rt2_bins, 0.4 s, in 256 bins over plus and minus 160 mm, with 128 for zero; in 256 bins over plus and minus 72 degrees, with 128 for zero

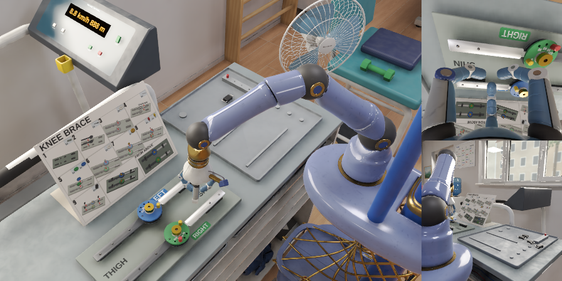R 397 464 103, 3 4 -100, 39 92 5, 22, tips 0 -20 132, 16 9 132, -17 9 133. Base. Camera -128 1030 1138, 44 -53 -72, -76 -65 1

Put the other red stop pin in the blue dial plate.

0 152 77 130 127 128 100 215 128 128 128 128 128 128 128 128 128 128 128 128
